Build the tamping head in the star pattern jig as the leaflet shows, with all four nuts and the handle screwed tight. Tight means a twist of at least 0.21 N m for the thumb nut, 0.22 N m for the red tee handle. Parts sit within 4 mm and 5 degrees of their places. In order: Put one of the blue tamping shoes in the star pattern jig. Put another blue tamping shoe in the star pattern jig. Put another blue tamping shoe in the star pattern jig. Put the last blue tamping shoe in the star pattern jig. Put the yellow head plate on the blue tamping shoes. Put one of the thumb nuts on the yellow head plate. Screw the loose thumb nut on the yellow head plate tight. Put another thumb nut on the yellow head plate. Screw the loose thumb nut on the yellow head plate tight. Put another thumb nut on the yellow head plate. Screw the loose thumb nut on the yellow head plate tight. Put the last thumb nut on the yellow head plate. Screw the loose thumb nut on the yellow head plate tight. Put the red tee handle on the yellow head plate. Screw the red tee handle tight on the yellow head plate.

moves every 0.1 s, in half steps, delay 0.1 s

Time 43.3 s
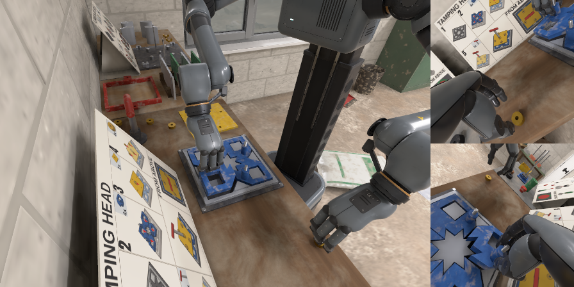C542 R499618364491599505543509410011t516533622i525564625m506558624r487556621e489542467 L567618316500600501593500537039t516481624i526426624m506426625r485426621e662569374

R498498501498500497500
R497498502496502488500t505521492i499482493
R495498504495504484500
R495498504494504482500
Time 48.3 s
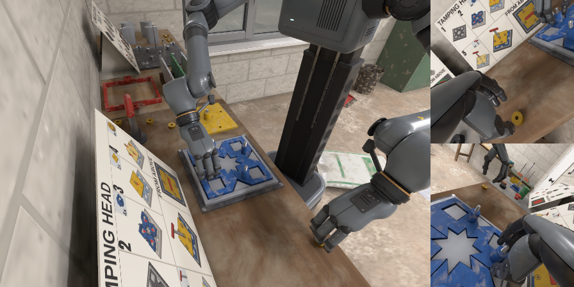C542 R499625364510599494543490410037t517520623i526576625m506573624r485570621e491552471 L567618316500600501593500537039t516481624i526426624m506426625r485426621e662570374

hold
hold
hold
R500494500
R500474500
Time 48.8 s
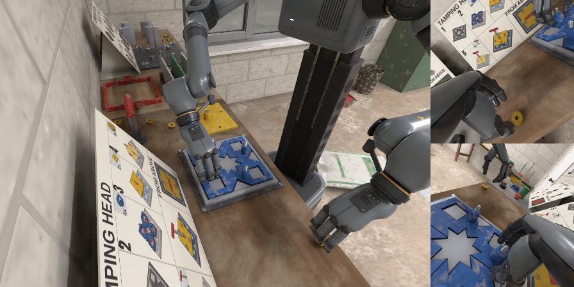C542 R499625364510599494543490410043t517517624i526577625m506577624r485577621e491552471 L567618316500600501593500537039t516481624i526426624m506426625r485426621e662570374

R501450507501502502500
R501436530501510502500
R499436557503520500500
R498454581506528501500
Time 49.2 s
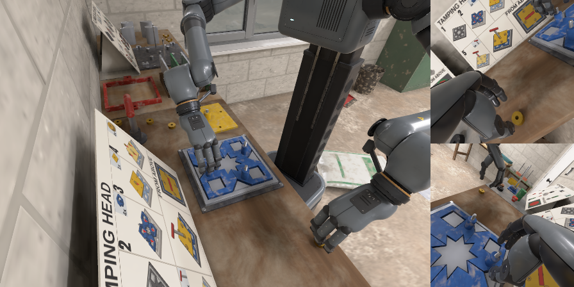C542 R499616367509599494540491409043t517517624i526577625m506577624r485577621e486546477 L567618315500600501593500537039t516481624i526426624m506426625r485426621e662570374

R498472594507534499500
R501484598507536499500
R501492598506536501500
R498498601506536501500
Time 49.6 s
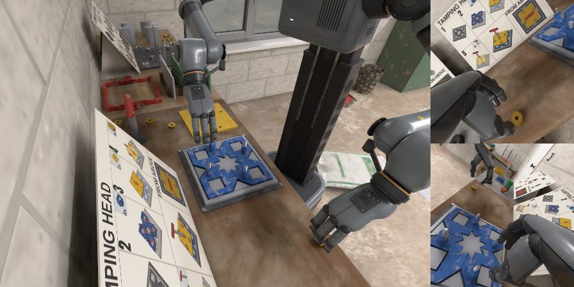C542 R498608387507600496516495401043t517517624i526577625m506577624r485577621e480540498 L566618316500600501593500537039t516481624i526426624m506426625r485426621e662570374

R498500601506536501500
R498504601506536501500
R498510601504536502500
R498516601505536503500
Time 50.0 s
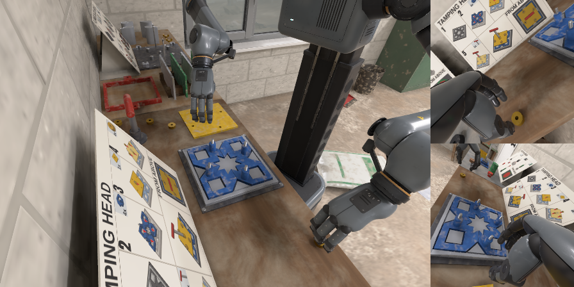C542 R498607409505600497489498401043t517517624i526577625m506577624r485577621e482540521 L567618316500600501593500537039t516481624i526426624m506426625r485426621e662570374

R499520598507534502500
R496522592504534502500
R498526581504530502500e528480554
R498532558504520502500
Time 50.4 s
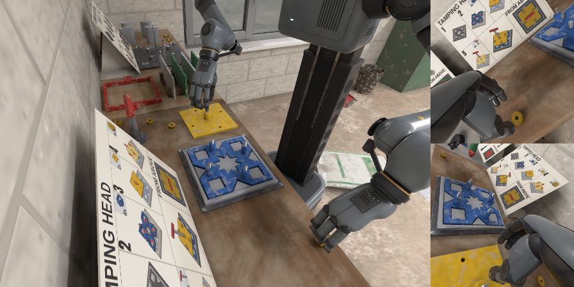C542 R497611430503600499462500407043t517517624i526577625m506577624r485577621e489537539 L567618316500600501593500537039t516481624i526426624m506426625r485426621e662570374

R499532534503512500500
R500520516503506500500
hold
hold
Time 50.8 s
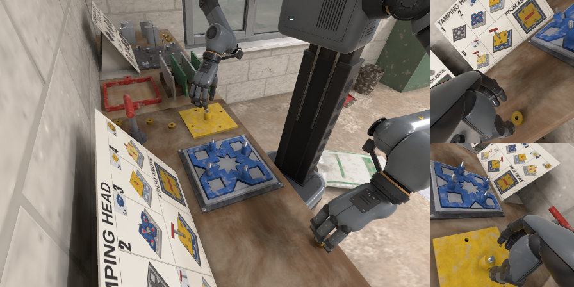C542 R497616439502600500452501412043t517517624i526577625m506577624r485577621e492537544 L567618316500600501593500537039t516481624i526426624m506426625r485426621e662570374

R500504500
R499522498
R499540498
R499548498
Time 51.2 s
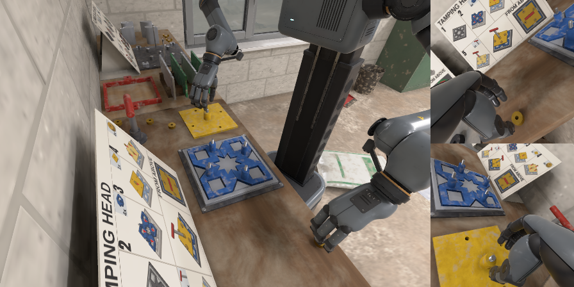C542 R497618439502600501453501412043t517517624i526577625m506577624r485577621e492538543 L567618316500600501593500537039t516481624i526426624m506426625r485426621e662570374

R500546500
R500538500
R500530500
R500518500
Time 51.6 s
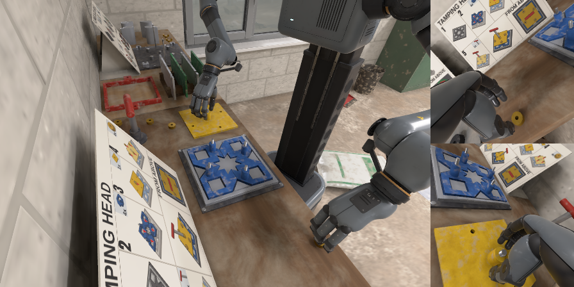C542 R497628438502600501453502412043t517517624i526577625m506577624r485577621e493545542 L567618316500600501593500537039t516481624i526426624m506426625r485426621e662570374

hold
hold
hold
Rt500507500i499494500m500495500r501494500
hold
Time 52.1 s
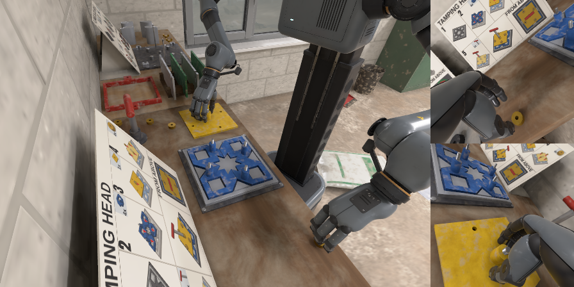C542 R497630438502600501453502412043t517517624i526577625m506577624r485577621e494547542 L567618316500600501593500537039t516481624i526426624m506426625r485426621e662570374

Ri499494500r501494500
Rt500505500i499494500m500495500r501494500
Rt500504500i499494500r501494500
Rt500504500i499494500m500495500r501494500
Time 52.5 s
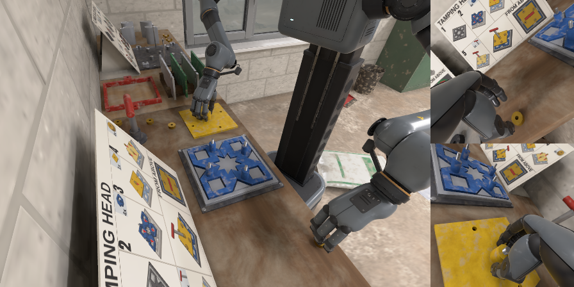C542 R497630438502600501453502412030t517524624i526570625m506571624r485570621e494547542 L567618316500600501593500537039t516481624i526426624m506426625r485426621e662570374

Rt500504500i500498500m500495500r501494499
Rt500502500m500495500r501494499
Rt500499500i500499499m500495500r501494500
Rm500495500
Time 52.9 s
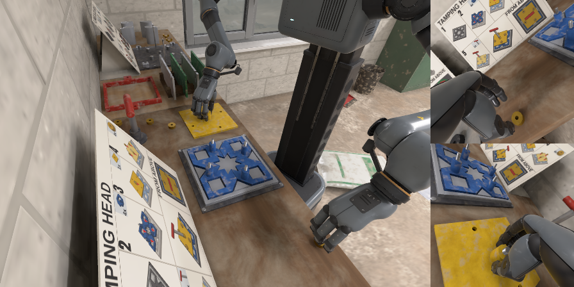C542 R497630438502600501453501412023t517526624i525567625m506565625r486561621e494547542 L567618316500600501593500537039t516481624i526426624m506426625r485426621e662570374

Rt501511497i499492498m500498499r500499500
Rt502521494i499487497m500496498
R501488502t502523493i499486496m500496497
R502466499t502520494i499487496
R504438482t503520494i499486496m500494498
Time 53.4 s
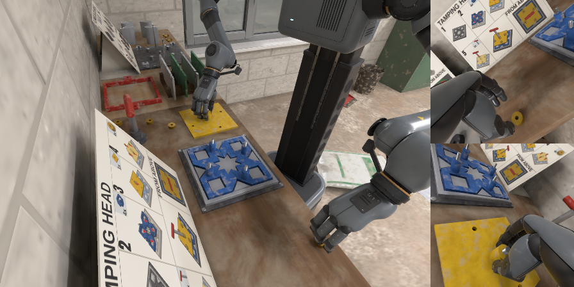C542 R497630439502600501452502412020t516528623i525566625m506564624r486559621e494546542 L567618316500600501593500537039t516481624i526426624m506426625r485426621e662570374

R510414454t503522493i499484495m500493498e476476473
R517410431t504525491i499483494m500492497e469494448
R522418419500502500500t504526491i499482494e468512434
R524432412e469524420
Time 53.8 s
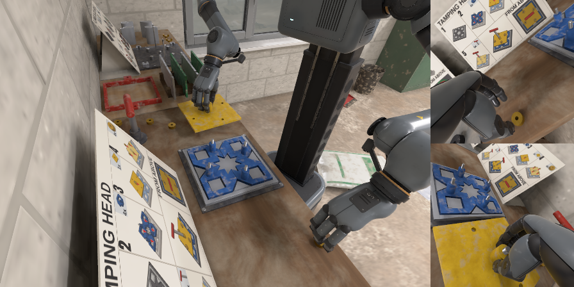C542 R499615430502600501452502412019t516529623i525566625m506564625r486559621e490543537 L566618316500600501593500537039t516481624i526426624m506426625r485426621e662570374

R527446405498502501500e473530401
R527466399e481536392
R526482395500502500500e490536388
R528496394e500532388
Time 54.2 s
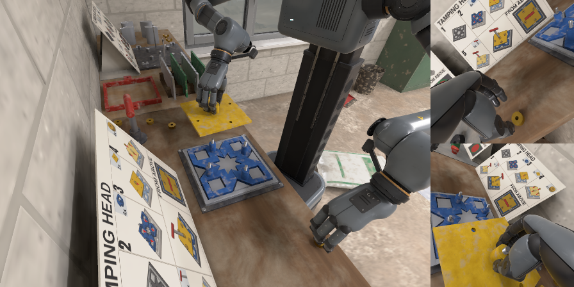C542 R505604409502600501451501413019t515529623i525566625m506564624r486559621e484550516 L566618316500600501593500537039t516481624i526426624m506426625r485426621e662570374

R529502395498502501500e510526390
R529506401e518522397
R526508410497502500500e522516409
R519512431t506525491e522512434
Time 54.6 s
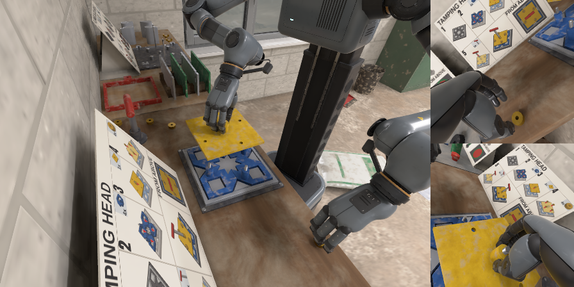C542 R511606386502600502450502414019t515529623i525566625m506564624r486559621e486556491 L566618316500600501593500537039t516481624i526426624m506426625r485426621e662570374

R512518460e517512464
R503518485e509508485
R499506498e502504499
Re498498501
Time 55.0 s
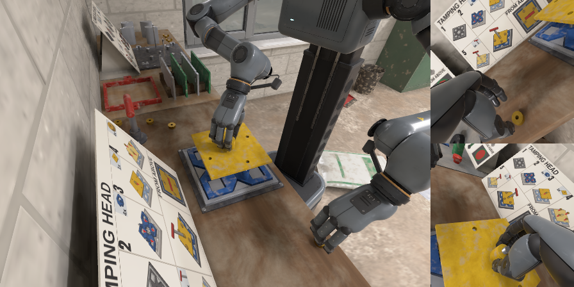C542 R514610375502600501449502414019t517529623i525566625m506563624r486559621e490559481 L567618315500600501593500537039t516481624i526426624m506426625r485426621e662570374

hold
hold
R501498504496498501500
R499500506493496498500
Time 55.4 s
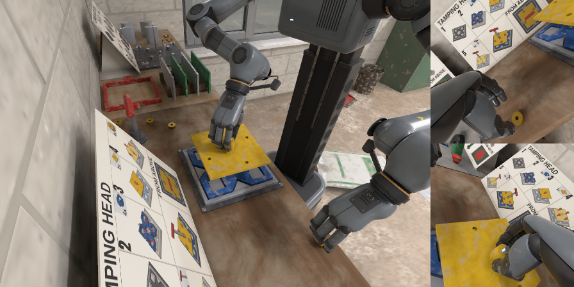C542 R514610376502600501449502414019t517529623i525566625m506563624r486559621e490559481 L566618316500600501593500537039t516481624i526426624m506426625r485426621e662570374

R501500504496498498500
hold
hold
hold
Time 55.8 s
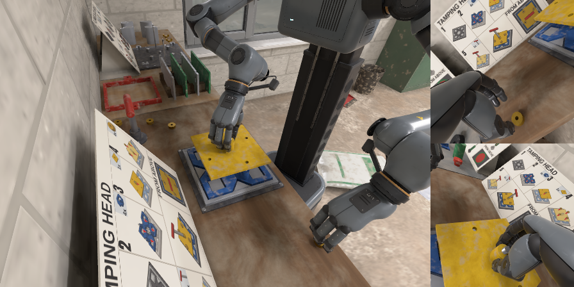C542 R514611376503600498450499413019t517529623i525566625m506563624r486559621e490559483 L566618316500600501593500537039t516481624i526426624m506426625r485426621e662570374

hold
R498496501499500498500
R498500501t503525491i498481493m500493497
R498502501
